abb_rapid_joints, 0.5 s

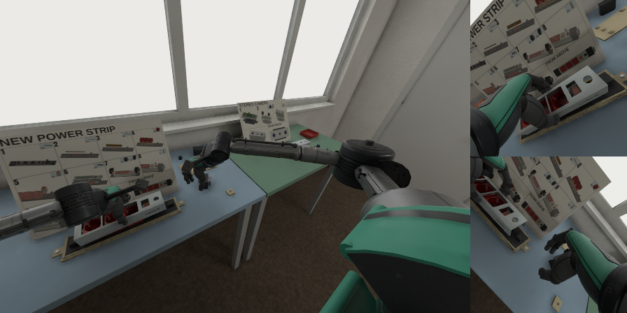R joints 86 63 -84 110 61 -55 38, 548 -199 105, 0 1 -100, 95 30 0, 42, tips 15 18 124, 23 75 126, 6 75 125, -10 40 66, -22 39 59. L joints 96 31 -104 100 42 -62 87, 576 28 67, 8 -8 -99, -100 1 -8, 53, tips 15 -12 124, 24 -80 125, 6 -80 125, -10 -42 56, -22 -41 51. Torso joints 220. Base. Camera 144 -52 509, 66 -51 -55, -57 -82 9
T_ROB_R: MoveAbsJ [85.8,62.8,-84.3,110.4,61.1,-55.2,37.6], vmax, fine, tool0;
T_ROB_R: g_MoveTo 42.0;
T_ROB_R: Set_thumb [15.2,18.3,124.0];
T_ROB_R: Set_index [23.4,75.4,125.6];
T_ROB_R: Set_middle [6.4,75.1,125.1];
T_ROB_R: Set_ring [-9.7,40.3,65.8];
T_ROB_R: Set_little [-21.7,39.2,59.4];
T_ROB_L: MoveAbsJ [95.8,30.8,-103.6,99.8,41.8,-62.2,87.0], vmax, fine, tool0;
T_ROB_L: g_MoveTo 52.9;
T_ROB_L: Set_thumb [15.2,-12.0,124.3];
T_ROB_L: Set_index [23.6,-79.9,125.5];
T_ROB_L: Set_middle [6.4,-79.9,125.0];
T_ROB_L: Set_ring [-9.9,-41.9,56.2];
T_ROB_L: Set_little [-21.7,-41.1,51.2];
Set_torso [220.1];
Set_base [0.0,0.0,0.0];

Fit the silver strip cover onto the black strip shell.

T_ROB_R: g_MoveTo 41.6;
T_ROB_R: Set_thumb [15.4,18.3,124.0];
T_ROB_R: Set_index [23.4,76.0,125.5];
T_ROB_R: Set_middle [6.4,75.2,125.1];
T_ROB_R: Set_little [-21.4,39.2,58.9];
T_ROB_L: MoveAbsJ [95.4,29.2,-103.5,97.5,43.5,-62.4,85.5], vmax, fine, tool0;
T_ROB_L: g_MoveTo 38.4;
T_ROB_L: Set_thumb [17.2,-30.0,122.3];
T_ROB_L: Set_index [22.7,-70.5,124.6];
T_ROB_L: Set_middle [6.2,-70.6,123.2];
T_ROB_L: Set_ring [-10.0,-42.5,55.7];
T_ROB_L: Set_little [-21.7,-42.1,51.2];
Set_base [0.2,0.0,0.0];
